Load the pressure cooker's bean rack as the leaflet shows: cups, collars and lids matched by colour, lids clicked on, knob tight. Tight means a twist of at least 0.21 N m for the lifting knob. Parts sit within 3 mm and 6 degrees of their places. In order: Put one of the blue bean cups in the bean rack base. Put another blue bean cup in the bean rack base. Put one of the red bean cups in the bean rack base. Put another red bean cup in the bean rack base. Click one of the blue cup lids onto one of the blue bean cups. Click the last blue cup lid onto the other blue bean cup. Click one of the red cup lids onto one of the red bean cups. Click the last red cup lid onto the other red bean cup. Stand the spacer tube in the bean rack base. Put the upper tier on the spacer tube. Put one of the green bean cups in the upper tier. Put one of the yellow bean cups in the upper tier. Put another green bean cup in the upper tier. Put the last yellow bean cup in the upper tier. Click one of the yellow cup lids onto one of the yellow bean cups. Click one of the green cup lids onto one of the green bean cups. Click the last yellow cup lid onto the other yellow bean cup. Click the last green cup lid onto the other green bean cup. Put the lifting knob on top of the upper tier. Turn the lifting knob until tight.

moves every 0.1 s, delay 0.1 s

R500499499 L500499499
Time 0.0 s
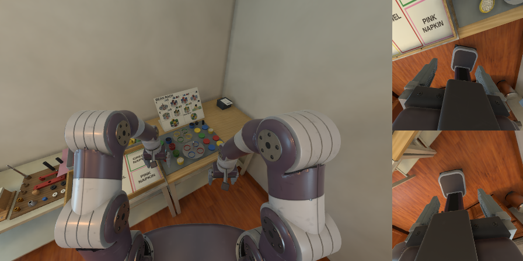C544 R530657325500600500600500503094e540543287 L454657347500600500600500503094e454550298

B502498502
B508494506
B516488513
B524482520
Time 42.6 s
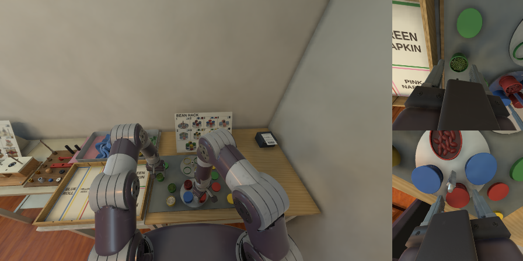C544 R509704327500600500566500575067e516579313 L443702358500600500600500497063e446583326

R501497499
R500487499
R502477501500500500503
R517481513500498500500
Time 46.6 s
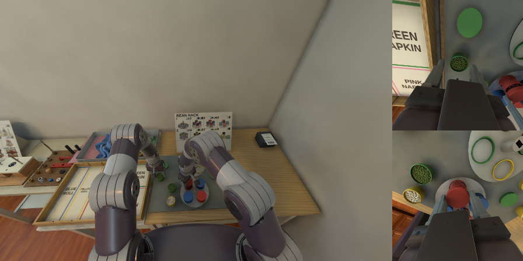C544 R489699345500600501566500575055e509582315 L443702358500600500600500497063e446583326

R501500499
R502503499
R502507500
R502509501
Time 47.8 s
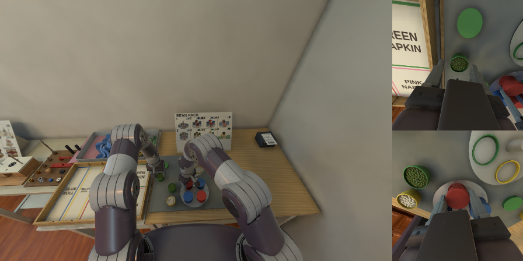C544 R489703345500600500566500575055e509586316 L443702359500600500600500497063e447583326

hold
R501497498
hold
hold
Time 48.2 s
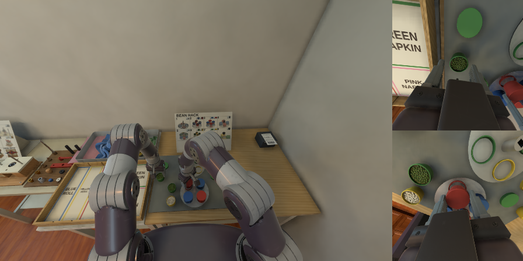C544 R489700345500600500566500575055e509583315 L443702358500600500600500497063e446583326

hold
hold
hold
R500504499
R499508499
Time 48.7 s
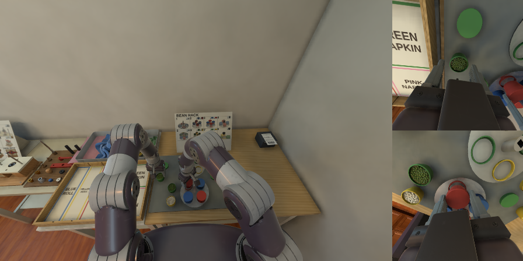C544 R489700345500600500566500575055e509583315 L443702358500600500600500497063e446583326

R500509499
R501507499
R501504499
R501501500500500500514
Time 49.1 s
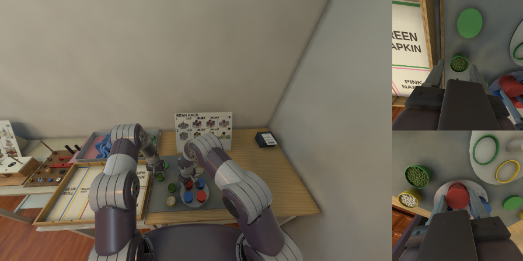C544 R489704345500600500566500575055e509586316 L443702358500600500600500497063e446583326

R501500500500500500509
hold
hold
R501497498
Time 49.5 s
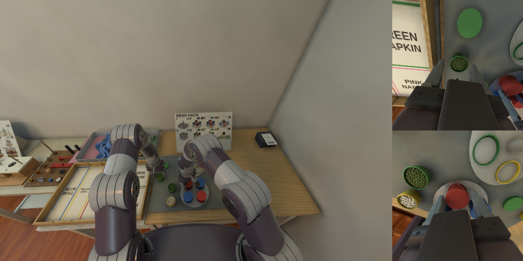C544 R489705345500600500566500575064e508586316 L443702358500600500600500497063e446583326

R501486498
R504476500
R519478512
R536487525500500500476
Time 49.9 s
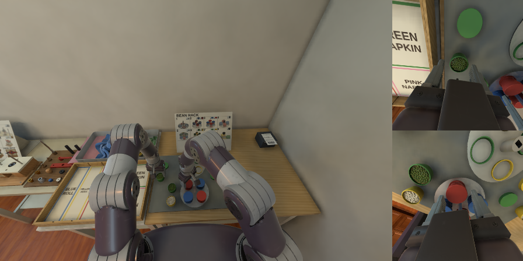C544 R490698345500600500566500575064e510582315 L443702358500600500600500497063e447583326

R545493534
R546497538
R546499538
R546500536
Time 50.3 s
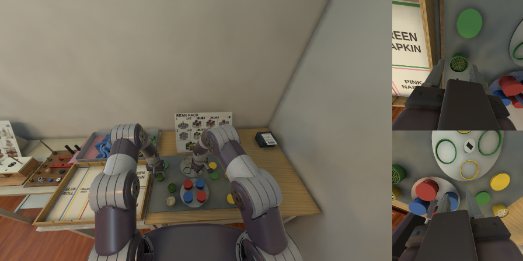C544 R508696360500600500566501575040e521581321 L443702358500600500600500497063e446583326

R546500536
R547500537
R548502537
R548504536
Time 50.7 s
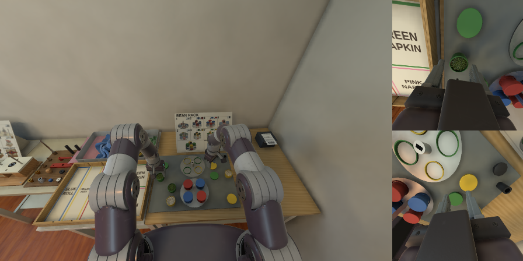C544 R528696376500600500566501575040e534586329 L443702358500600500600500497063e446583326

R548506536
R545506534
R537507528
R527507520
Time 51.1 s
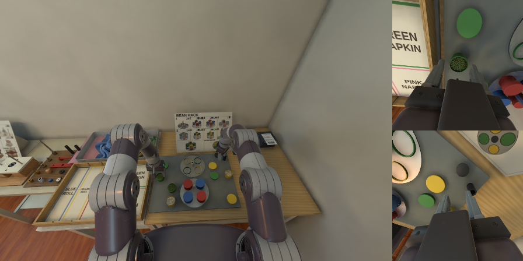C544 R545698389500600499566501575040e546597335 L443702358500600500600500497063e446583325

R515505510
R505501503
hold
R499499499
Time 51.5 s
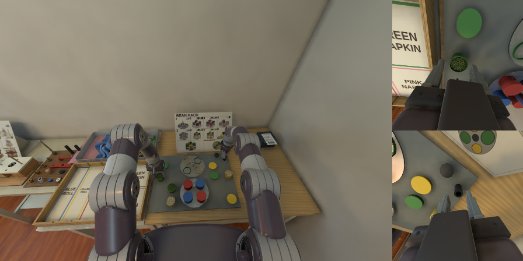C544 R552700395500600500566500575040e550605336 L443702358500600500600500497063e446583325

hold
hold
R500506500
R501512501
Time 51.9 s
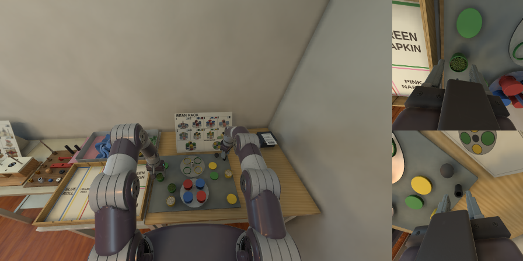C544 R552701395500600500566500575040e550605336 L443702358500600500600500497063e446583325

R501513501
R500510500
R500507499
hold
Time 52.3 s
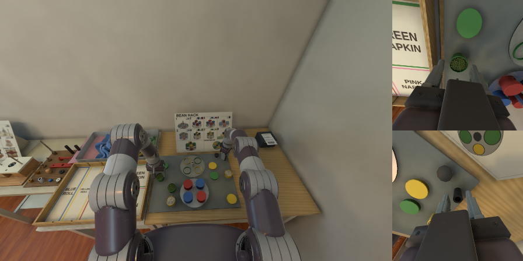C544 R552706395500600500566500575040e550610337 L443702358500600500600500497063e446583325

hold
R500499498500500500472
hold
hold
hold
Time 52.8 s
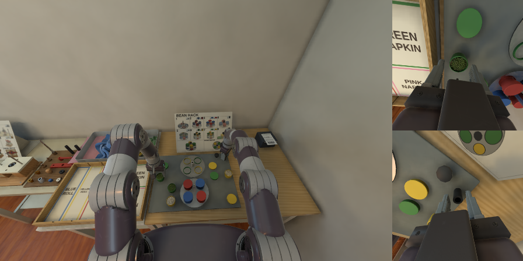C544 R552707395500600500566500575039e550611337 L443702358500600500600500497063e446583325

hold
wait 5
R499499498
hold
hold
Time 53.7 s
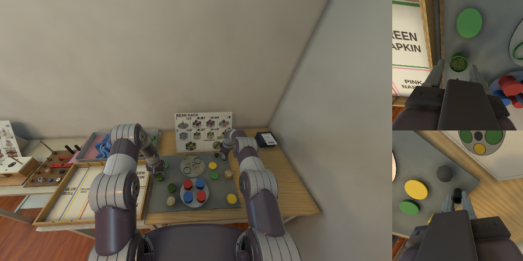C544 R552707395500600500566500575022e550611337 L443702358500600500600500497063e446583325

hold
R495489492
R489480483
R479473473
R470472465
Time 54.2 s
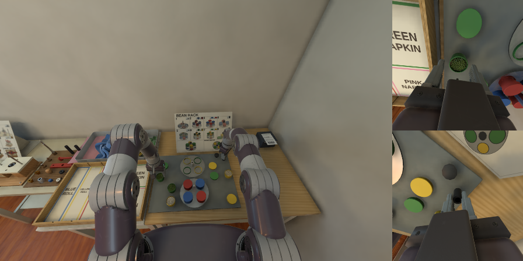C544 R550704393500600501566499575022e549603336 L443702358500600500600500497063e446583325

R464472460
R462472457
R462473457
R462475458
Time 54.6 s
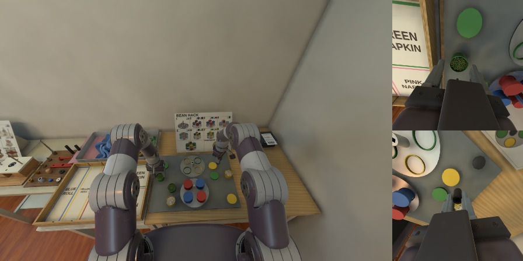C544 R538693379500600501566499575022e541584328 L443702358500600500600500497063e446583326

R461476458
R459477457
R460479457
R462483458
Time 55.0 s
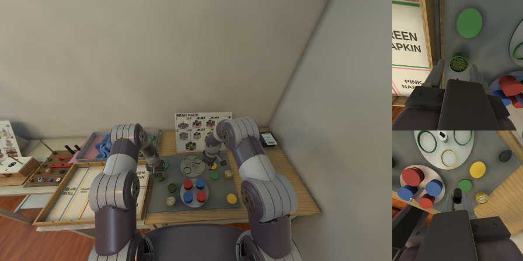C544 R519682359501600501566499575022e531570317 L443702358500600500600500497063e446583326

R462487457
R464492457
R471500464
R481506475
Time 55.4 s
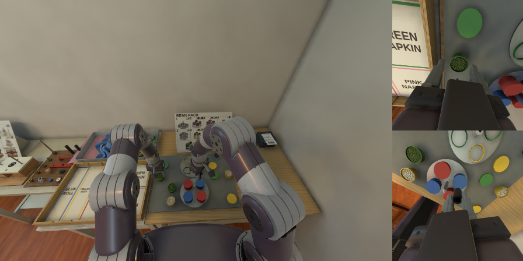C544 R503677342501600501566499575022e522562306 L443702358500600500600500497063e446583326

R491506487
R497502495
hold
hold
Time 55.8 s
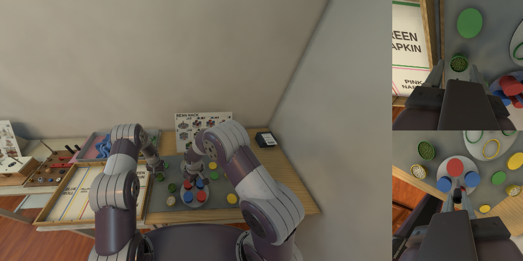C544 R498679336500600500566500575022e519563303 L443702358500600500600500497063e446583326

R502506498
R502512498
R501513499
R501511500
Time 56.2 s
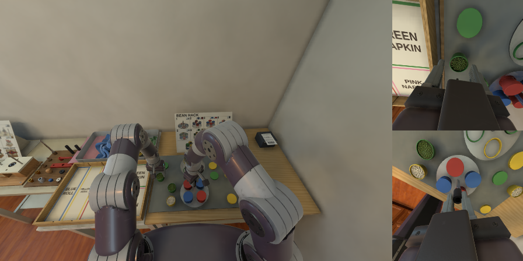C544 R498681335500600500566500575022e518564305 L443702358500600500600500497063e446583326

R501508500
R500505500
R499503500500500501500
hold
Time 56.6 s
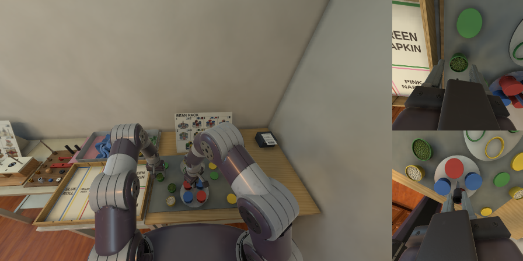C544 R498685336501600500566500575022e517567306 L443702358500600500600500497063e446583326

hold
hold
R500514500
R500528500
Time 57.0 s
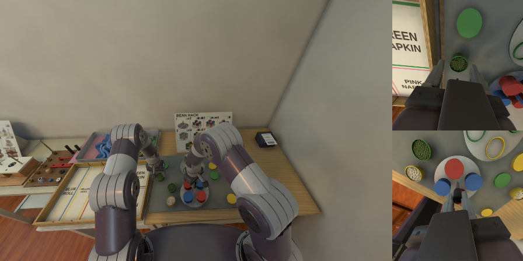C544 R498686336500600500566500575022e517567307 L443702358500600500600500497063e446583326

R500534500
R500533500
R500527500
R500518499
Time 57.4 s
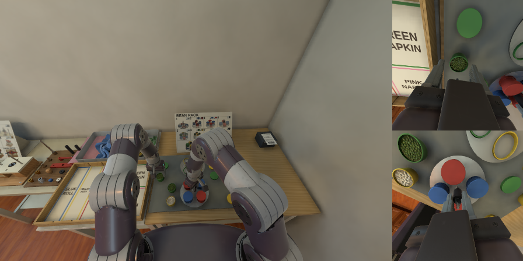C544 R499699336500600499567500575022e514578312 L443702358500600500600500497063e446583326

R500510499
R500505499500500500514
R501501499500500500505
R501501499
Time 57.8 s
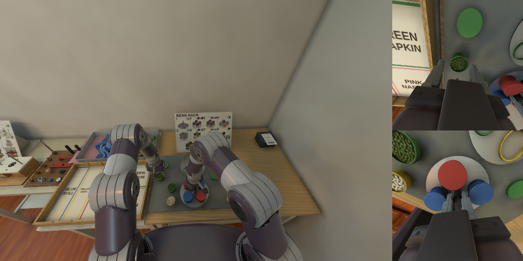C544 R498704336500600500566500575027e513582314 L443702358500600500600500497063e446583326

hold
R500497499
R500485499
R500471498500501500500
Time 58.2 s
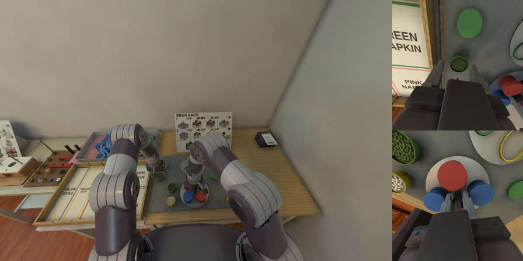C544 R499705336500600500567500575027e513582314 L443702358500600500600500497063e446583326

R500457497500506500500
R498450500500512500514
R492457514500515500500
R487471530499515500500
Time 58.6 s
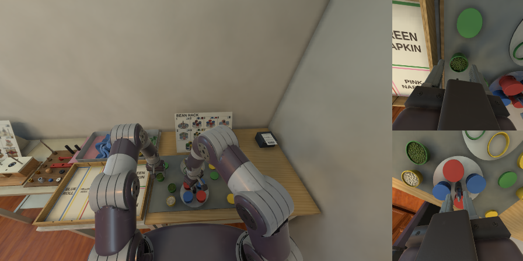C544 R498691336499600500571500571027e516569308 L443702358500600500600500497063e446583326

R487490546499515500500
R491506555500515500500
R498515557500515500500
R503519556500515500500
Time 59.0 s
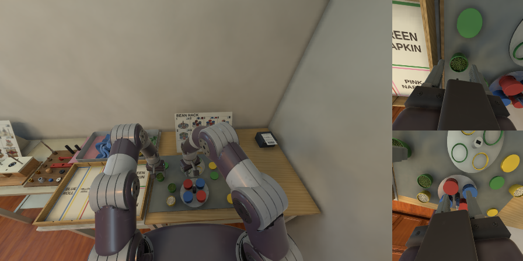C544 R493682351500600500585501553041e516573314 L443702359500600500600500497063e446583326

R507525553501515500500
R508530548502515500500
R507530534502512500500
R505526520502509500500
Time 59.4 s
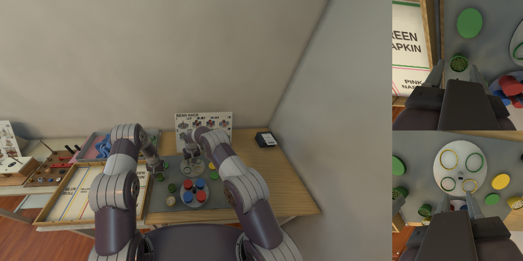C544 R494691374500600499594501533041e517593326 L443702358500600500600500497063e446583326

R503516508
hold
hold
hold
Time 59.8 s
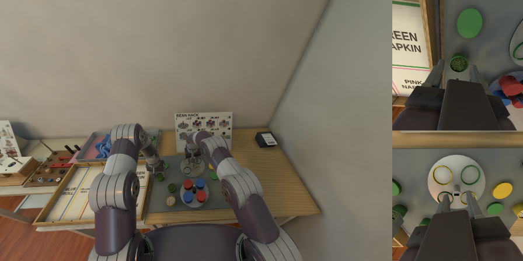C544 R496700381500600500597500523041e518602329 L443702358500600500600500497063e446583325

hold
hold
R501500500
hold
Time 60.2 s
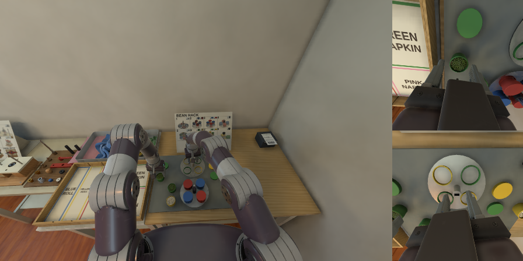C544 R496701381500600500597500523041e518602329 L443702358500600500600500497063e446583326

hold
hold
R501508499
R500516499
R500517500
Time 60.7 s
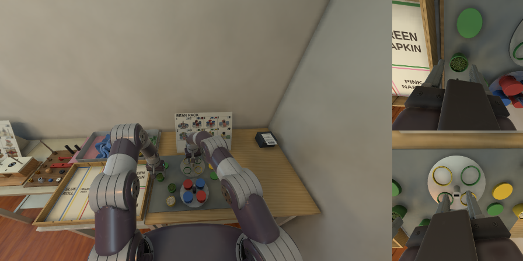C544 R496702382500600500597500523041e518603330 L443702358500600500600500497063e446583326

R500512500
R500506500
R500502499
hold
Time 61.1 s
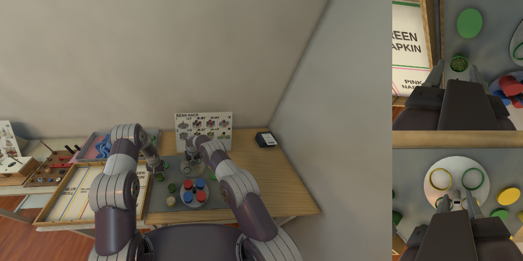C544 R496708382500600500597500523041e517609330 L443702358500600500600500497063e446583325

hold
R501499499500501500470
hold
hold
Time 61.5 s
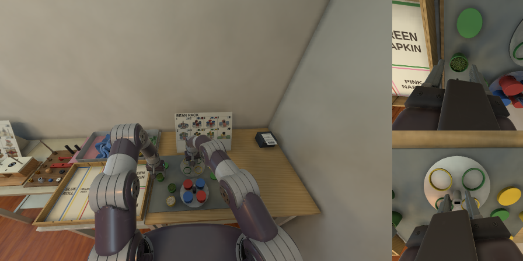C544 R495708382500600500597500523021e517609330 L443702358500600500600500497063e446583326

hold
R500497499
R500487499
R500473498
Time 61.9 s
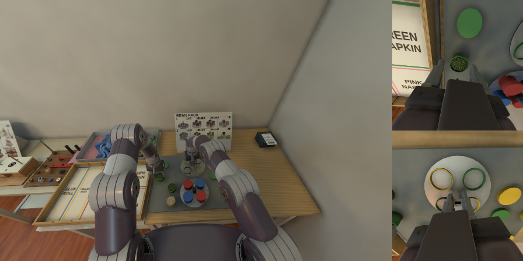C544 R495708382500600500597500522021e517609330 L443702358500600500600500497063e446583325

R499460491
R498453483
R500453474
R503458466
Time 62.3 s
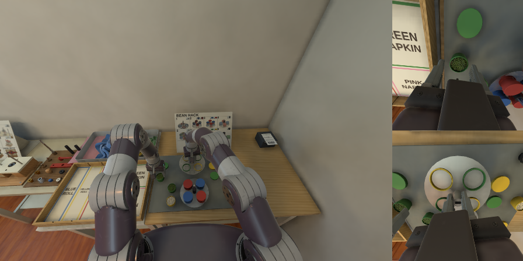C544 R495694379500600501597500522021e517594327 L443702358500600500600500497063e446583325

R505464460
R505469456
R507475453
R508481450
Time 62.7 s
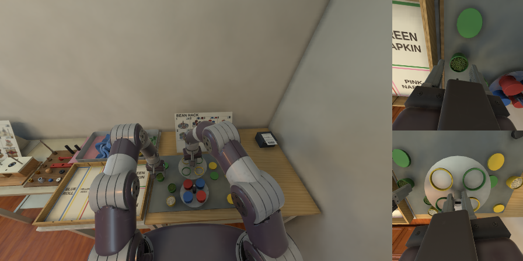C544 R496677361500600501597500522021e519574316 L443702358500600500600500497063e446583326

R507490448
R504501449e499481480 Le500501499
R503511461
R502517476
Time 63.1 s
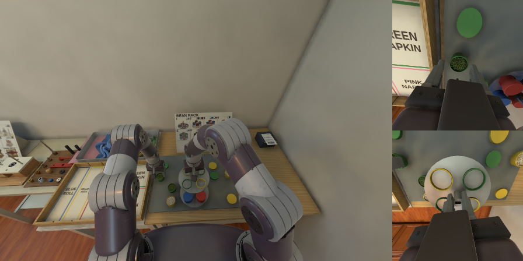C544 R498676341500600501597500522021e520563305 L443703358500600500600500497063e446584326

R501512488
hold
R501499498
hold
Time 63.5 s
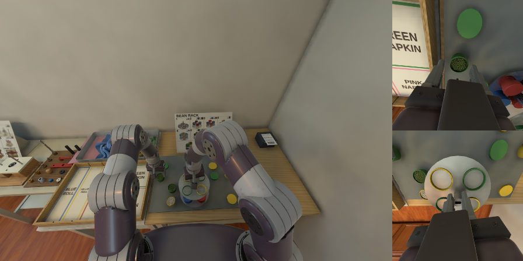C544 R499681336500600500597500522021e518564304 L443703358500600500600500497063e446584325

R501500499
R501505499500499501500
R501511499
R501512499500499500500
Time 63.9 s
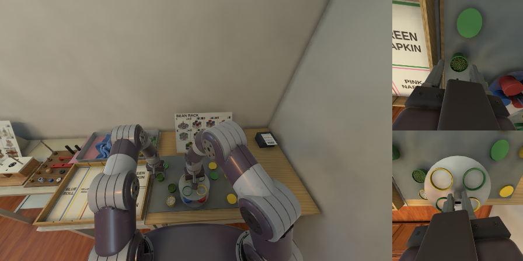C544 R499682336499600500597501523021e518565305 L443703358500600500600500497063e446584326

R501508499
R501506499
R501505498
hold
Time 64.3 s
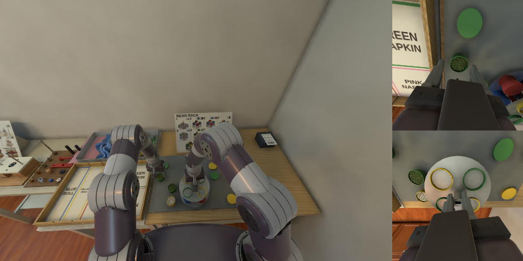C544 R499687336500600500597500524021e517568307 L443703358500600500600500497063e446584326

hold
hold
R501499499
R500501499 L501500499
R500508500 L502507498
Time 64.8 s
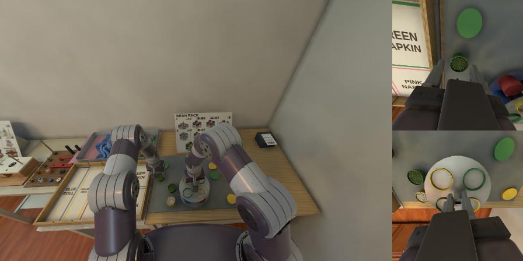C544 R499687336500600500597500524021e517568308 L443703358500600500600500497063e446584326

R501515500 L504514497
R501517500 L503515497
R500514499 L501512498
R500509499 L501507499
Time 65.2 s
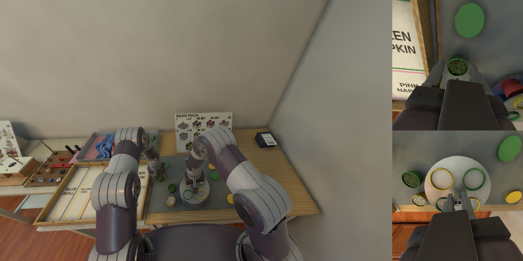C544 R499694336500600500597500524021e515573310 L444708358500600500600500497063e447587327

R500505499500500500515 L501504499500500500476
R501501499500500500513
hold
hold
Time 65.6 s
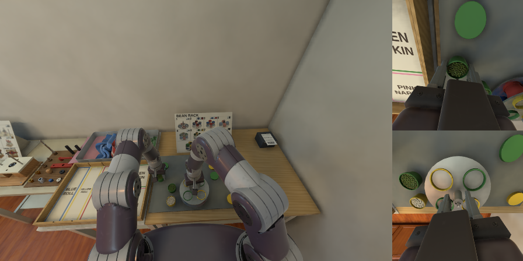C544 R499696336500600500597500524034e514575311 L444710358500600500600500497049e447590328

R501498498
R501487498
R503475499500500500528 L502497499
R506463501500501500500 L508488498
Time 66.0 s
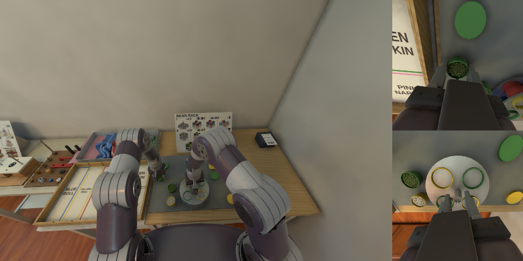C544 R499693336500600500597500524034e515574310 L444710358500600500600500497049e447590328

R511459505500502500500 L518477496
R526475512500502500500 L532471492
R542497520500502500500 L544470490
R549511525500502500500 L552473492
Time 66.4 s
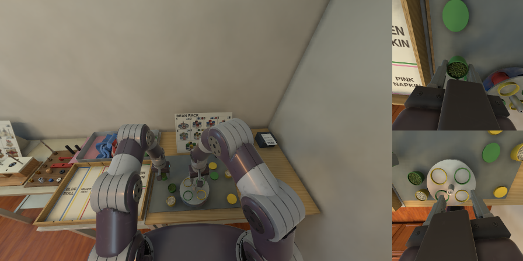C544 R507681340499600500598501522062e522564307 L453701356499600501600501497049e452582325

R548516525500502499500 L555477495
R547519522500502499500 L555480496
R547520521500502499500 L555481496
R545520521501502499500 L556484496
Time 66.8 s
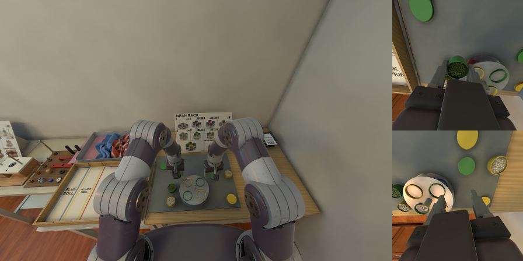C544 R526688350499600499598501519062e533569315 L476691354499600500600501497049e466574319

R544520522501502499500 L557487496
R544521522501502499500 L556493495
R543521521501502499500 L553500492
R536521517501502499500 L538506485
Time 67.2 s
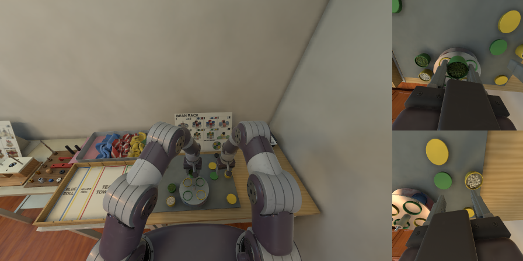C544 R544697360499600499599501516062e544578323 L499687352499600500600501497049e480573315

R527519511 L520509479
R514511505501501499500 L506506483
R504503502
R500499500
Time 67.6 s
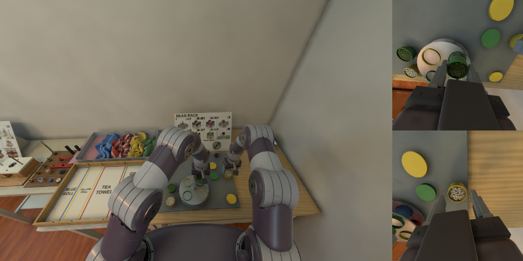C544 R554703364499600500599501514062e551586328 L507690346500600500600500497049e487575312

hold
hold
hold
R499499499
